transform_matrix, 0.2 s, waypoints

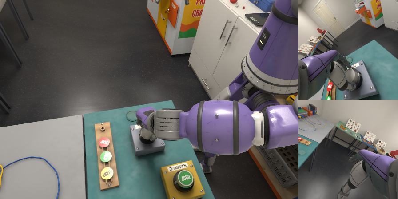R 400 -127 341, 0 0 -100, 100 0 0, 96, tips 15 -12 123, 21 106 124, 4 106 125, -13 107 122. L 474 310 78, 6 0 -100, -43 90 -2, 43, tips 15 -13 124, 24 -70 126, 6 -72 125, -10 -44 56. Camera 504 661 649, -4 -65 -76, -100 -1 7
right matrix: 0.001 1.000 0.001 0.400 1.000 -0.001 0.000 -0.127 0.000 0.001 -1.000 0.341; gripper: 0.096; thumb: 0.015 -0.012 0.123; index: 0.021 0.106 0.124; middle: 0.004 0.106 0.125; ring: -0.013 0.107 0.122
left matrix: -0.902 -0.426 0.061 0.474 -0.427 0.904 0.001 0.310 -0.055 -0.025 -0.998 0.078; gripper: 0.043; thumb: 0.015 -0.013 0.124; index: 0.024 -0.070 0.126; middle: 0.006 -0.072 0.125; ring: -0.010 -0.044 0.056

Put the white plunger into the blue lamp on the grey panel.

right matrix: 0.000 1.000 0.001 0.400 1.000 0.000 0.000 -0.126 0.000 0.001 -1.000 0.341
left gripper: 0.057; thumb: 0.015 -0.006 0.124; index: 0.024 -0.082 0.126; middle: 0.006 -0.082 0.125; ring: -0.010 -0.042 0.060
